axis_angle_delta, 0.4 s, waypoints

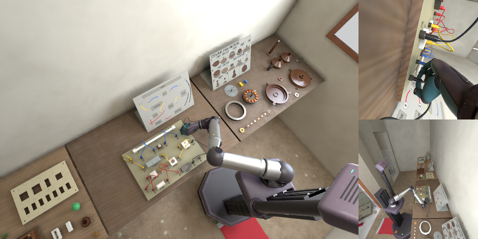R 550 359 44, 68 58 -44, -64 76 2, 0, tips 16 36 106, 19 55 108, 6 45 62, -10 43 56, -22 41 51. Base. Camera 116 640 1323, 35 -21 -91, -32 -94 9

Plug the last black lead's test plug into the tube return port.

position: 0.0 0.0 -0.1; rotation: -0.73 0.68 0.01 0.5; gripper: 0.5; thumb: 0.0 -0.5 0.2; index: -0.1 0.4 0.0; middle: 0.0 0.0 0.0; ring: 0.0 -0.1 0.1; little: 0.0 0.0 0.0
base: 0.0 0.0 0.0
